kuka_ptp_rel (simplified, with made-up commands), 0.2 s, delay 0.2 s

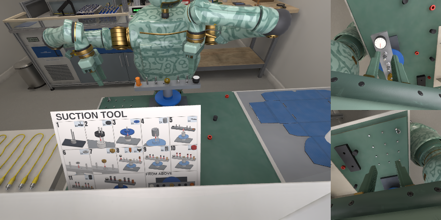R joints 135 80 -95 133 -104 119 105, 367 -301 184, 0 17 -99, -100 -2 0, 40. L joints 128 34 -81 122 -102 119 -66, 383 103 226, 0 -1 -100, 89 -46 1, 25. Torso joints 195. Base. Camera 986 -5 577, -72 -2 -70, 2 100 -5

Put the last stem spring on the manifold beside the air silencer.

R: PTP_REL {A1 -5.55, A2 2.36, A3 -3.28, A4 -2.05, A5 1.71, A6 -0.35, A7 -19.95}
R: GRIP(40.4)
L: PTP_REL {A1 1.33, A2 5.70, A3 -3.71, A4 -0.23, A5 -1.62, A6 0.28, A7 -18.15}
